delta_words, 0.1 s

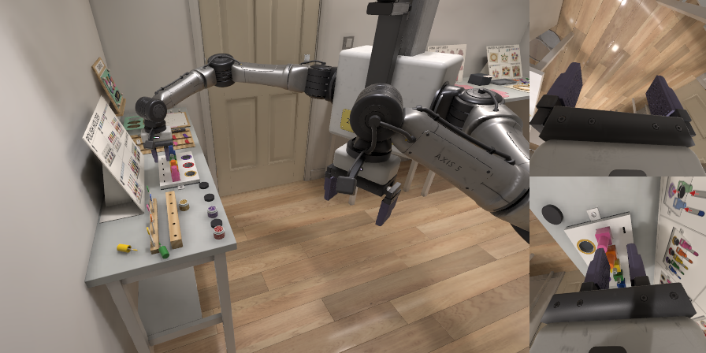R -366 471 876, 0 100 0, -95 0 -30, 28. L 170 316 411, 0 100 0, -72 0 69, 94. Base. Camera 601, 0 53 85, 100 0 0

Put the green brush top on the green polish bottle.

R right 1 down 1 near 1 tipaway 0 L right 1 near 1 tipaway 0 B474512564
